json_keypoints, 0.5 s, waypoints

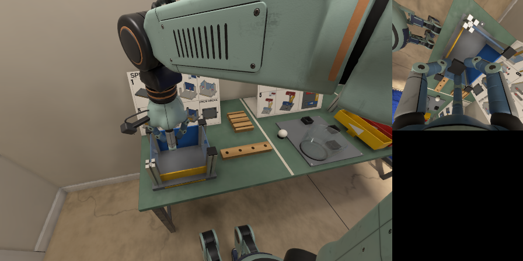R 326 209 247, 0 0 -100, 100 2 0, 30, tips 0 -22 146, 20 11 146, -21 13 146. Base. Head -12 48. Camera 60 195 574, 66 -14 -74, -21 -98 0
{"arm": {"points": [325.8, 208.6, 366.9, 301.2, 208.3, 246.8, 351.2, 209.4, 247.0], "thumb": [0.0, -21.6, 145.8], "index": [19.7, 11.4, 146.2], "middle": [-21.1, 12.7, 145.8]}, "base": [0.0, 0.0, 0.000], "head": [-0.208, 0.838]}

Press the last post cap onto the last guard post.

{"arm": {"points": [326.5, 207.5, 366.9, 309.1, 207.5, 246.9, 344.6, 208.3, 247.0], "thumb": [0.0, -15.4, 143.6], "index": [7.2, 6.5, 141.1], "middle": [-7.5, 7.2, 139.9]}, "base": [-5.2, 44.4, 0.002], "head": [-0.205, 0.838]}
